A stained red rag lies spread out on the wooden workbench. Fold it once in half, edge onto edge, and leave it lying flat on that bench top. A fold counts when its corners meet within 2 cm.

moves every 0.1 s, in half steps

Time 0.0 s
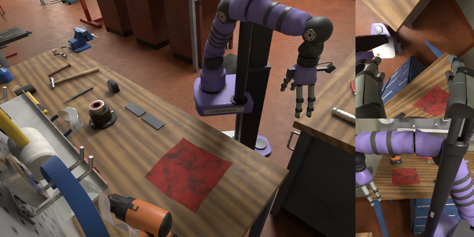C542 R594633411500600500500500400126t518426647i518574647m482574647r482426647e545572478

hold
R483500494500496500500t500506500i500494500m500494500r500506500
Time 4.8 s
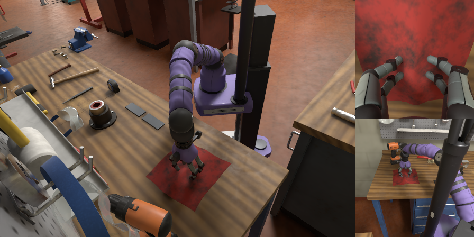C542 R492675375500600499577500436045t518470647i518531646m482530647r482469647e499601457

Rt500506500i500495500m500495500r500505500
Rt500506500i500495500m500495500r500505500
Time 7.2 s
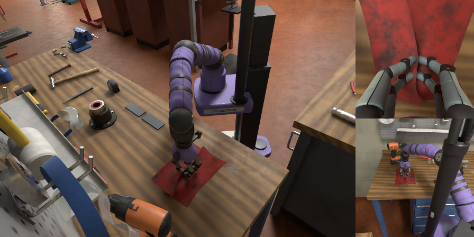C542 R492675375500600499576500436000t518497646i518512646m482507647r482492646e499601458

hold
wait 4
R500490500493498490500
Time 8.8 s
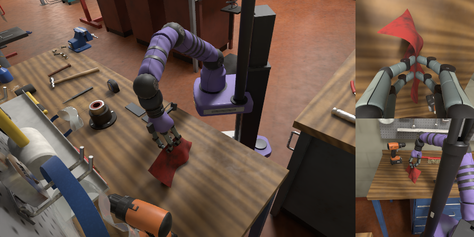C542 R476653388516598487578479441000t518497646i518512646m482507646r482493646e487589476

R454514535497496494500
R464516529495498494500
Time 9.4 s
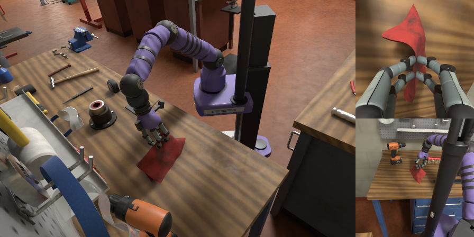C542 R467657394521597485578474443000t518497646i518512646m482507647r482493646e481589483

hold
R484506501508500512500
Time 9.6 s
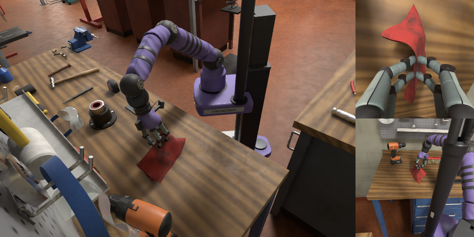C542 R467657394520597485578475443000t518497646i518512646m482507646r482493646e481589483

R467514503516500523500
R453524503518500522500
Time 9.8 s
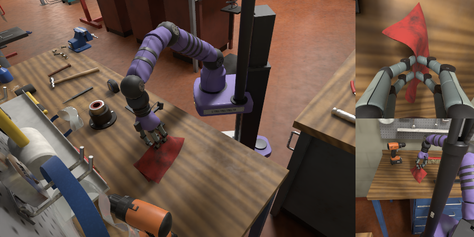C542 R464659395512599491580485441000t518497646i518512646m482507646r482493646e483590479

R440532504514500517500
R436540502
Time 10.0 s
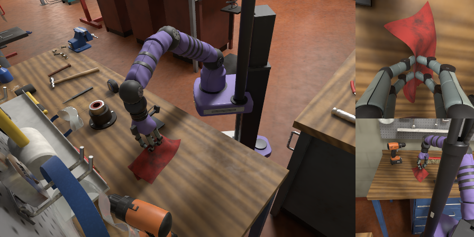C542 R459661395507600495580491441000t518497646i518512646m482507646r482493646e482594476

R443542504500500500500
R456538512490500490500
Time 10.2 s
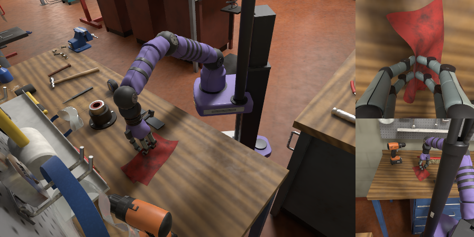C542 R452666396505600497580494441000t518497646i518512646m482507646r482493646e479598475

R471532516485500481500
R485522519481500474500
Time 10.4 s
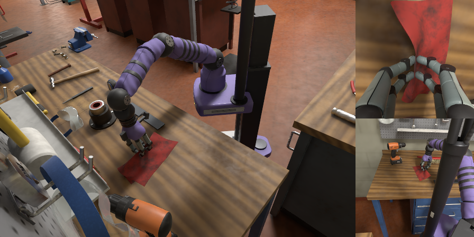C542 R448670397511599492580487441000t518497646i518512646m482507646r482493646e475600478

R494518517478500471500
R497514517478500471500e450520552
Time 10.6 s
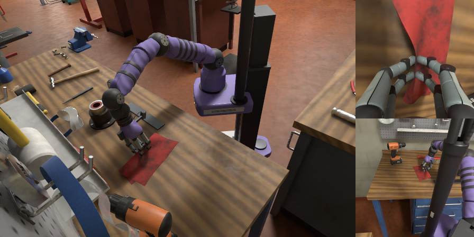C542 R447672399523596483577471443000t518497646i518512646m482507647r482493646e470601483

R498512516481500474500
R498508510488500484500
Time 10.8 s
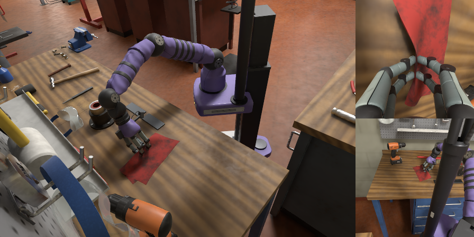C542 R447673400531593478575462445000t518497646i518512646m482507647r482493646e465603488

hold
R500498500499500499500
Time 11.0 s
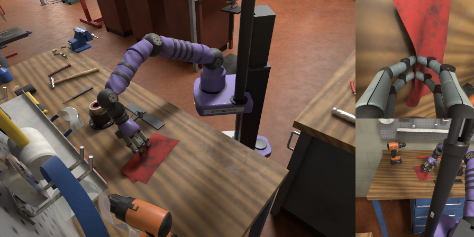C542 R447674401535590474573457447000t518497646i518512646m482507647r482493646e463604490

R500500500
Rt500531478i500456468m500456465r500544466
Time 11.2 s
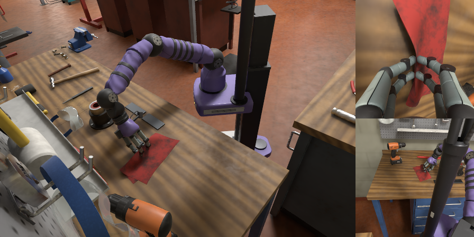C542 R447674401535590474573456447000t518497646i518512646m482508647r482493646e463604490

R503498500t500520486i500466479m500467477r500532478
R500496500t500497497i500491495m500494494r500506495
